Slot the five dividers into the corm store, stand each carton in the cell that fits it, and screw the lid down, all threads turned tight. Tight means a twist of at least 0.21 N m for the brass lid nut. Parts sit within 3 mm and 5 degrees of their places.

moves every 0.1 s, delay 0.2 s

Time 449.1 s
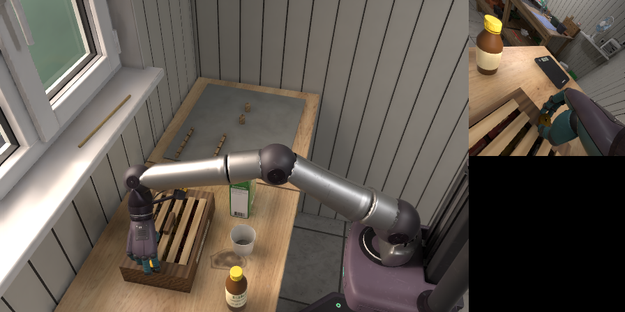C544 R444738396501600500504500400019t515529624i525562626m505565625r490543556l478541551e525667419

R500499502500545500500
R500498502500549501500
R500498502501553501500e529464472
R500498502501555501500
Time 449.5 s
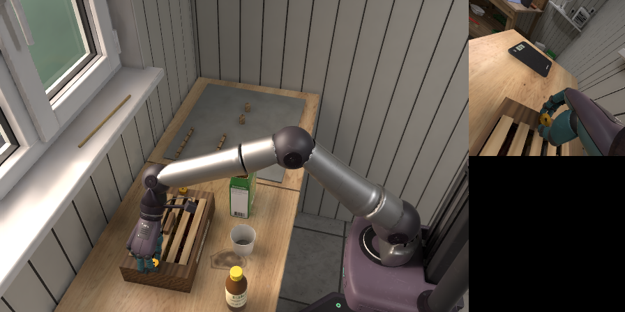C544 R444738396501600500460500408019t515529624i525561626m506565625r490543556l478541551e533654419

R500498502501554501500
R500498502500550501500
R500498502500544501500
R500498502500537501500
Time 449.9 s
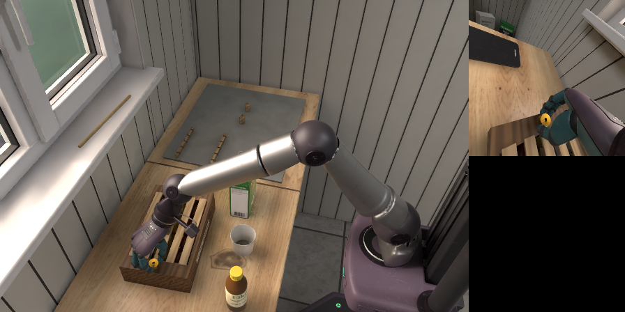C544 R444738395501600500415501448019t515529624i525561625m506565625r490543556l478541551e542643408

R500498502501532500500
R500498502501529500500
R500498502501528500500t501512497i498493498
R501498502501527500500e505519444
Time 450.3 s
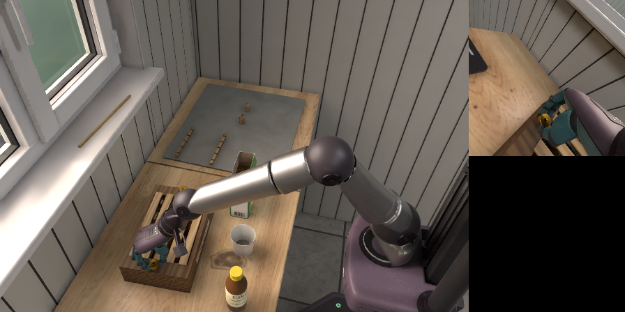C544 R444738395500600499401500487019t515529624i525561625m506565625r490543556l478541551e546641392

R501498502501528500500
R501498502501530500500
R501499502501533500500
R502499501501537500500
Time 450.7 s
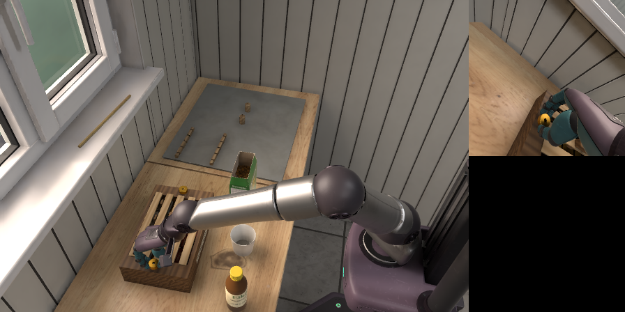C544 R444738395500600499403501524019t515528624i525561625m506564625r490543556l478541551e548646374

R502499501501544500500
R503500501501550500500
R503500501501553499500
R503500502501553499500
